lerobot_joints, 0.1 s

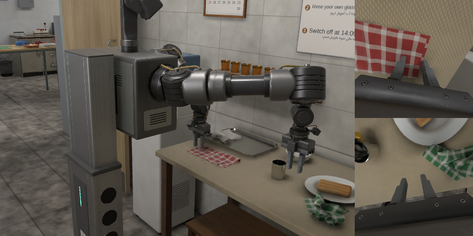R joints 106 61 -122 103 -71 3 131, 467 -465 121, 0 0 -100, -1 -100 0, 32. L joints 94 5 -126 93 -54 2 -3, 495 83 26, -1 0 -100, 1 100 0, 37. Torso joints 707. Base. Camera -636 -1086 689, 61 73 -31, 77 -64 2
{"right_j1.pos": 105.7, "right_j2.pos": 60.7, "right_j3.pos": -122.0, "right_j4.pos": 102.9, "right_j5.pos": -70.6, "right_j6.pos": 3.4, "right_j7.pos": 131.3, "right_grip.pos": 29, "left_j1.pos": 93.6, "left_j2.pos": 5.1, "left_j3.pos": -126.2, "left_j4.pos": 93.1, "left_j5.pos": -54.0, "left_j6.pos": 2.1, "left_j7.pos": -3.0, "left_grip.pos": 34, "t1.pos": 706.9, "forward.pos": 0.0, "left.pos": 0.0, "turn_left.pos": 0.0}

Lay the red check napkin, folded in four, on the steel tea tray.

{"right_j1.pos": 105.8, "right_j2.pos": 60.8, "right_j3.pos": -122.0, "right_j4.pos": 103.0, "right_j5.pos": -70.6, "right_j6.pos": 3.4, "right_j7.pos": 131.3, "right_grip.pos": 29, "left_j1.pos": 93.4, "left_j2.pos": 4.8, "left_j3.pos": -126.8, "left_j4.pos": 93.4, "left_j5.pos": -53.5, "left_j6.pos": 1.1, "left_j7.pos": -2.5, "left_grip.pos": 34, "t1.pos": 706.0, "forward.pos": 0.0, "left.pos": 0.0, "turn_left.pos": 0.0}
